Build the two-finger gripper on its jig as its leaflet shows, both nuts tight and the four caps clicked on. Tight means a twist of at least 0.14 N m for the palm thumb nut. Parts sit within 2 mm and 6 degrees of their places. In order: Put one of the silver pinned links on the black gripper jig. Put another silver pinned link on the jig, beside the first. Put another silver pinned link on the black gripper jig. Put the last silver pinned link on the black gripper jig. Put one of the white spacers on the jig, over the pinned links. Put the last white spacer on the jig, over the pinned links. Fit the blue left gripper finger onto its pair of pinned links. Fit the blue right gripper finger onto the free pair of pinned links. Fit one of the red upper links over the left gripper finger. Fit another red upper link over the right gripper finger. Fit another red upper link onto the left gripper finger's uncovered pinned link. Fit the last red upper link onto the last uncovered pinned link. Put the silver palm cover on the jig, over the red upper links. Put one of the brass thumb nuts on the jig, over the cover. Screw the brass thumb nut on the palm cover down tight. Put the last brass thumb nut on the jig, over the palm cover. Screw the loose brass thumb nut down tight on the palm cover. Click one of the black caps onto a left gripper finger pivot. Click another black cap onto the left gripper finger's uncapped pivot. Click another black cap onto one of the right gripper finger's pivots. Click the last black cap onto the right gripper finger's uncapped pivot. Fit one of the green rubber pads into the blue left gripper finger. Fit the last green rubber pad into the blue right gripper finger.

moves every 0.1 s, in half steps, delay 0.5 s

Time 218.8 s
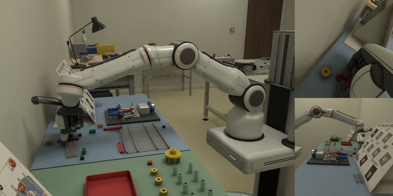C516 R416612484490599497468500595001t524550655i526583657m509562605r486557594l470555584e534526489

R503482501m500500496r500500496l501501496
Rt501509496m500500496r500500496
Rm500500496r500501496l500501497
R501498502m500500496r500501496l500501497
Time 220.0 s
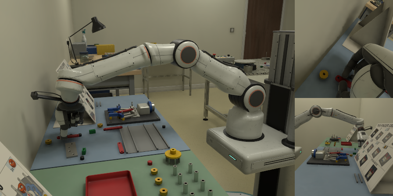C516 R416607484490599497468500595000t524550655i526581657m509562592r486558583l470558574e535525489

R579488594501514494500
R564488601501518494500
R545486611501520494500
R532486617501520494500
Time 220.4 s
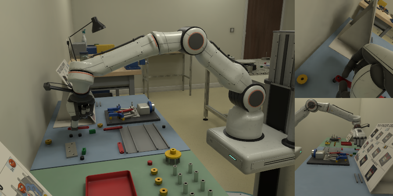C516 R427601496490600497473500596001t524550655i526581657m509564589r486560580l469559572e543512495

R525486617500520493500
R530484614501520494500
R544484610502520496500
R556486592502518496500
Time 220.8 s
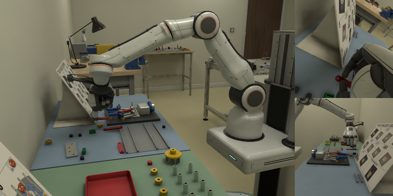C516 R443599516491600498483501599001t524550655i526581657m509564589r486560580l469559572e555500504

R559488574502516496500
R548492550502512496500
R535500532502508496500
R521508518
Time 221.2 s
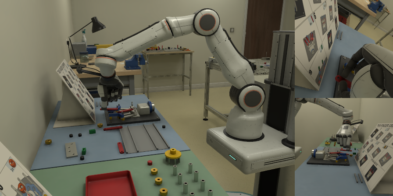C516 R451596544495600498500502600001t524550655i526581657m509564589r486560580l469559572e559497514

R509508506502502499500
R502506503
hold
hold
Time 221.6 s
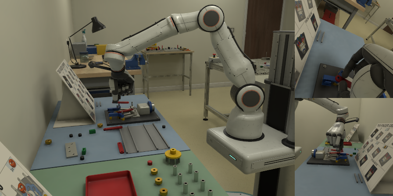C516 R462594558496600498509502600001t524550655i526581657m509564589r486560580l469559572e564494517

hold
Rt503509496r499501499
R502498499
hold
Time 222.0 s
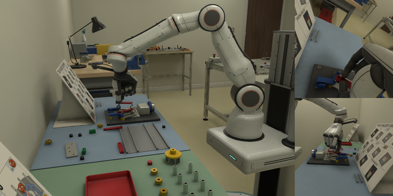C516 R465596561497600499511501599001t524550655i526581657m509564589r486560580l469559572e564494517

R502498496
hold
hold
hold
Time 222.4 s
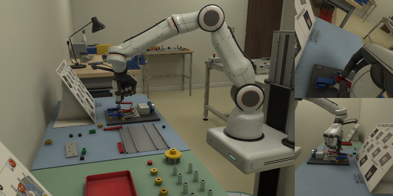C516 R465596561497600499512501599001t525550655i526581657m509564589r486560580l469559572e564494517

R503502501498492501500
R503506501498486501500
R503506501500484500500
R503504501500486500500
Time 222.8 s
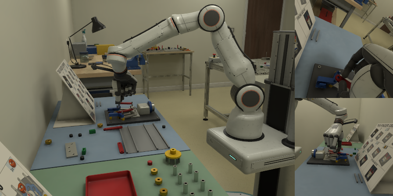C516 R465596560497600499512501599001t526550655i526581657m509564589r485561579l469559572e564494517

R503502501498492501500
R503500501498496501500
hold
hold
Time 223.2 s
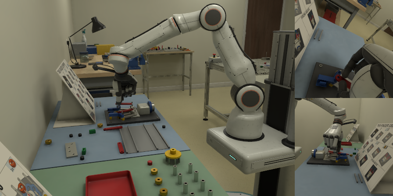C516 R465597560498600499503501600001t526550655i526581657m509564589r485561579l469559572e566493517

hold
hold
R501498502
hold
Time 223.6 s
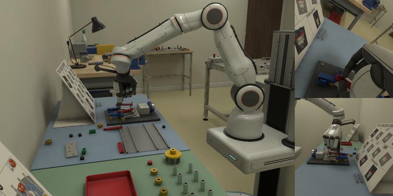C516 R465598560497600498499502600001t526550655i526581657m509564589r485561579l469559572e567493518

hold
R503498501
hold
hold
hold
R502500499
R502504499
R500508500
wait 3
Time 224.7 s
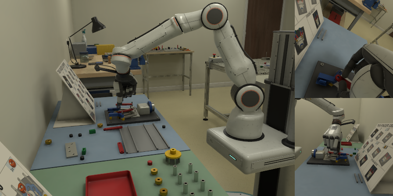C516 R465598561497600498499502600001t526550655i526581657m509564589r485561579l469559572e567493518

R504498500500502504500t500510495i501492496
R506498498501504509500
R504498500501500509500
R503500501502496506500
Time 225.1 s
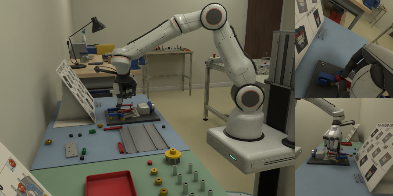C516 R465599561497600498499502600001t526550655i526581657m509564589r485561579l469559572e566493518

R504502500502500506500
hold
R503504501499502503500
hold
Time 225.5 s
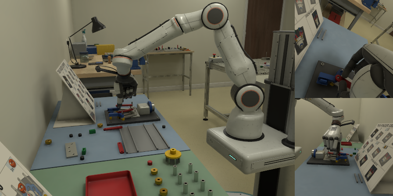C516 R465599561493600498500502600001t525550655i526581657m509564589r485561579l469559572e569492517

R503502501
hold
R503502501500498500500
hold
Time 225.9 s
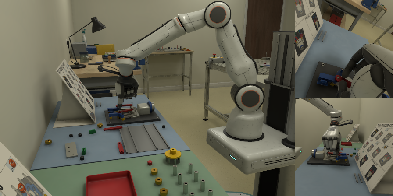C516 R465599561490599499499501600001t525550654i526581657m509564589r485561579l469559572e570491517

hold
R502500499501506497500
R502500499501508497500
R502500499500504500500
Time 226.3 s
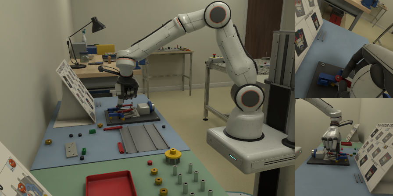C516 R465600561489599499500501600001t525550654i526581657m509564589r485561579l469559572e570491517

R502500499500498504500
R502500499500498507500
R503502501500502507500
R503502501501502509500
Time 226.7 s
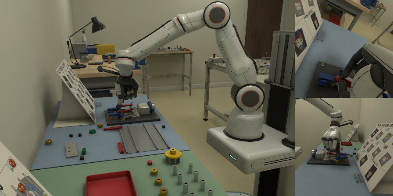C516 R465600561490600499502501600001t525550654i526581657m509564589r485561579l469559572e569492517

R503502498501500509500
hold
hold
R504506502502502518500
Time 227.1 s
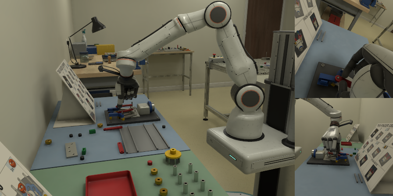C516 R464600561486599499502501600001t525550654i526581657m509564589r485561579l469559572e570491517

R507510503503502534500
R507510500503500527500
R504510500
hold
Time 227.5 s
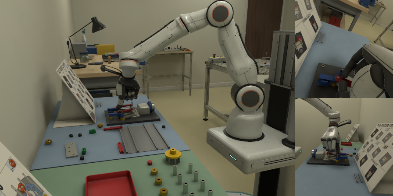C516 R464600560482598500502501600001t525550654i526581657m509564589r485561579l469559572e572490517

R504512500497502502500
hold
hold
R504508500t501507497i501493496
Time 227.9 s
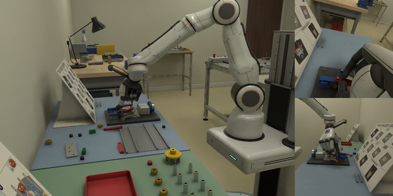C516 R464600561467594502502499600001t524550654i526581657m509564589r485560579l469559572e577488516

R504502500t500502499i500498499l500501500
Rt500499500i500501500r500500499l500500501
Rt500498500i500502500r500500499l500499500
Rt500497500i500503500l501499500
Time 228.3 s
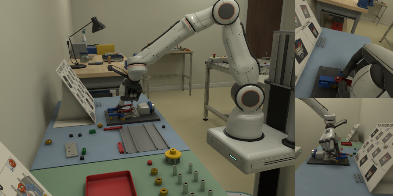C516 R464601561468595501502499600001t524550654i526581657m509564589r485560579l469559572e577488516

Rt500497500i500503500l501500500
Rt500499500
R502500499i500502500r500500501
R503490501500500500500t500497500i499505500m500499506r500499503l501498505
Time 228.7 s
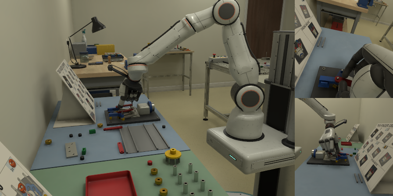C516 R464600561468595501503500600002t524549654i526582657m509564589r485560579l468559572e578488516

R504480500501500497500m500498510r500498510
R509480499499500491500m500499512r500498508l501497508
R514488500498500482500m499500509r500499504l501499505
R515492502499500479500m499500506r500498505l500500504
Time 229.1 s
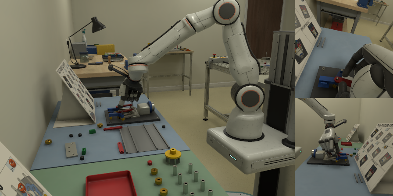C516 R464600561467594501503500600006t524547654i526585657m509564589r485560579l468559572e578488516

R514494500499498479500l501500502
R516494499500498478500m500500502l501500502
R516494499500498478500r500501502l501500502
R513496499500500481500i500499499r500501502l500500502
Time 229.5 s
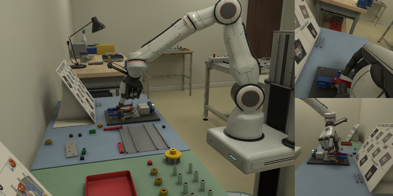C516 R467597561475597501503500600010t524544654i525590657m509562601r486558588l469556580e578488516

R510498501499500487500r500501502
R507498500m500500501l501499501
R504498500501500497500
hold
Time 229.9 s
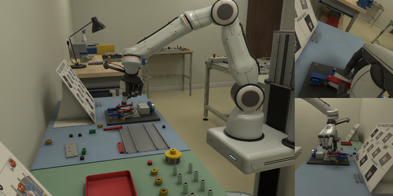C516 R471596561489599500502500600011t524544654i525590657m509561604r486556592l470556582e576489517

R500498500
hold
R498504501500500496500
R494508502499500491500
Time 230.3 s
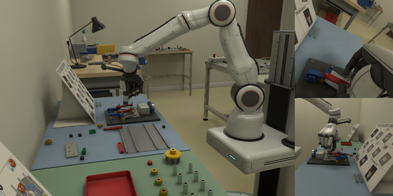C516 R473596561497600500501500600010t524544654i525589656m509561605r486557594l470556584e574490517

R491510501500500488500
R493510500500500488500
R497510499
R500506500
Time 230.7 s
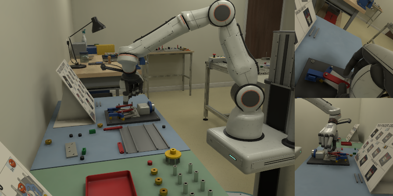C516 R473596561498600500502500600010t524544654i525589656m509561605r486557594l470555584e573490517

R503502501500498500500
hold
R500498500500500500500
R500498500
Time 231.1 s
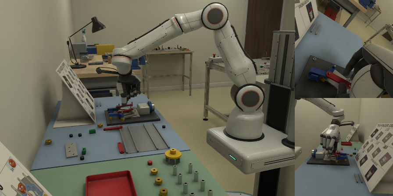C516 R471599561506600500502500600010t524544654i525589656m509561605r486557594l470555584e567493517

Rt500502500i500498500
Rt500505500i500495500
hold
Ri500495500
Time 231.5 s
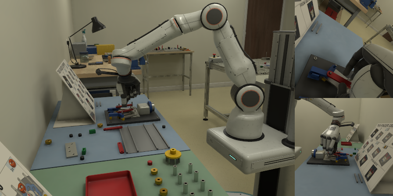C516 R471599561506600500501500600010t524544654i525589656m509561605r486557594l470555584e566493517

Rt500502500i501495500
Rt500502500i501495500
Rt500503500i501495500
Rt500503500i500495500
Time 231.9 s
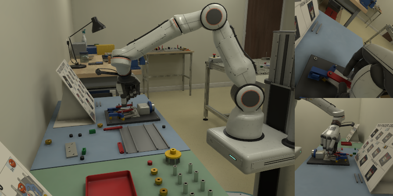C516 R471599561506600500501500600005t524548654i525586657m509561605r486557594l470555584e566493517

Rt500500499i500498499
Rt501504498i501495497m500500498r500501498l500500498
Rt501507496i501492495m500499495r500500496l501500496
Rt501509496i501492495r500500496
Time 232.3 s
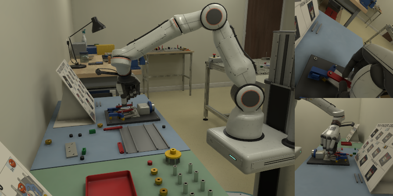C516 R471599561506600500501500600001t524550654i526581657m509561605r486557594l470555584e566493517

Rt501510496i501491495m500500495r500500496l501501496
Rm500500495r500500496l501501496
Rr500501496
Rm500500496r500501496l500501497
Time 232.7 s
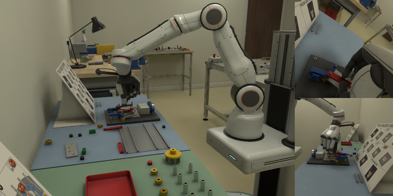C516 R471599561506600500501500600000t524549655i526580657m509561604r486557593l470555583e566493517

Rm500500496r500501496l500501497
hold
R502498499498504501500m500501496r500501496l500501497
R502498496497510499500
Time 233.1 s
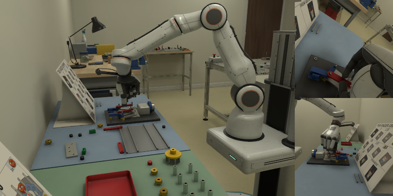C516 R471599561506600500501500600000t524549655i526580657m509561597r486557587l470556578e566493517

R502498496497510499500
R501500497498508501500m500502498r499502498l500501499
R502500499499506503500
R503500498500504504500
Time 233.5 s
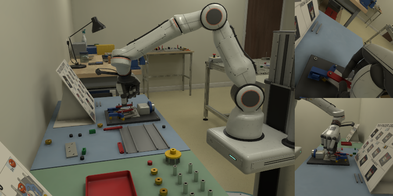C516 R471599561506600500501500600000t524549655i526580657m509561593r486558583l470557575e566493517

R504498500502500506500
R503500501502498506500
R503502501500498507500
R504502500501500509500
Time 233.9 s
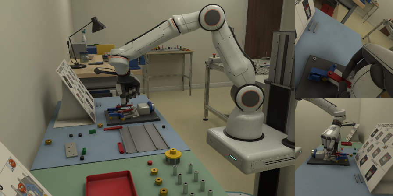C516 R471599560506600497508502600001t524549655i526580657m509563590r486559580l469559573e565494518

hold
hold
R503500501500500504500
R503502501501500509500
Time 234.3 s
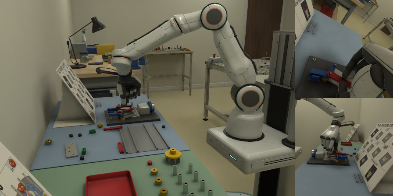C516 R471600560502600498508502600001t524549655i526580657m509564589r486560580l469559572e566493517

R504504500501500509500
R504504500501500509500
hold
hold
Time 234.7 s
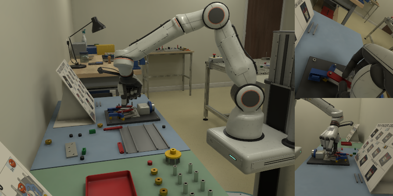C516 R471600560497600499508502600001t524549655i526580657m509564589r486560580l469559572e569492517

hold
Rt500508496i501493497r500501500
Rt500503499i500498499
Rt500499500i500501500r500499500
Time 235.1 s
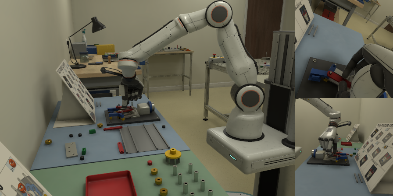C516 R471601560491600499508501600001t524549655i526580657m509564589r486560580l469559572e571491517

Rt500498500r500499500
Rt500497500i500503500
Rt500497500i499505500m500499504r500499503l500499502
Rt500499500m500498509r500496504l501496504
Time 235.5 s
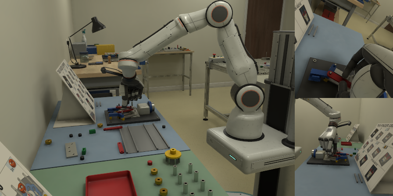C516 R471601560491600499508501600001t524549655i526580657m509564589r486560580l469559572e571491517

Rt500501500m500497511r500498508l501497507
R501496502m500499510l501499504
R503486501m500500503r500500505l501500503
R504474500m500500503r500500503l501500502
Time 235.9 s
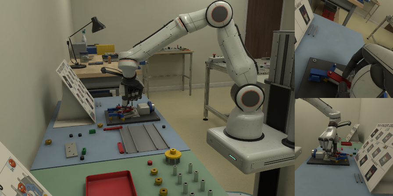C516 R471601560491600499508501600005t524547655i526583657m509564590r486559580l469559573e571491517

R502462499m500500503r500500503l500500502
R500460500r500500503l500500502
R500470500r500500503l500500502
R503480501m499501502r500500503l501500502
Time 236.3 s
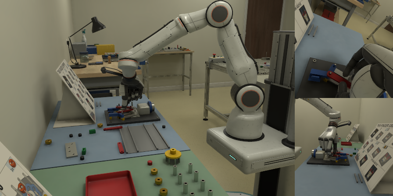C516 R471600560491600499508501600005t524547655i525586657m509561602r486557588l469556579e572490517

Rl501500503
hold
hold
hold
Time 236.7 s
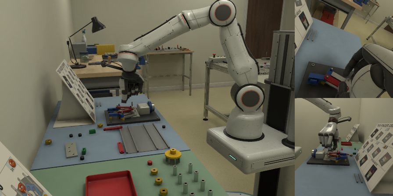C516 R471593560491600499508501600005t524547655i525586657m509561604r486556592l469556581e575489517

R505498485500494500500t500497500i500502500
R508498469497484499500t500492500i499508500
R516496447494474499500t499486501i498513499
R524496430494466499500t498484506i497516506
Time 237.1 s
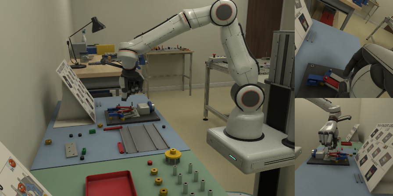C516 R471592560491600499508501600005t524547655i525587657m509561605r486557594l470556584e575489517

R528496418493460497500t495484514i497517516
R530498417492456495500t497484519i498513519
R532498416492454495500t502485514i499516513
R536496418492456495500t502481508i501512505
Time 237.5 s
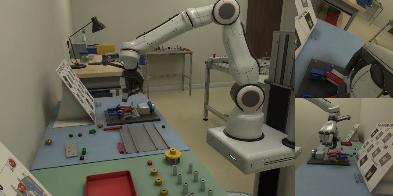C516 R472592555492600497500503600012t524543655i525591657m508562606r486557594l470556584e577488516

R537496420492456495500t501482502i500518501
R538498421491454494500t502481501i500519501
R537500420490452492500t503482499i500519500
R532500420492450491500t499483498i501515498
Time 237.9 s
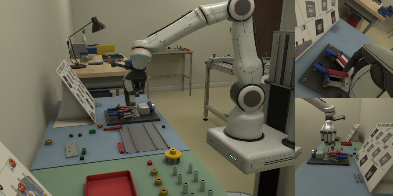C516 R478592537497600492469507595044t520521672i521613675m508562606r486557594l470556584e590485513

R527498419493448493500i500509498
R521498418495448492500t497494499
R516498421494448490500i500502500
R511496420495446489500
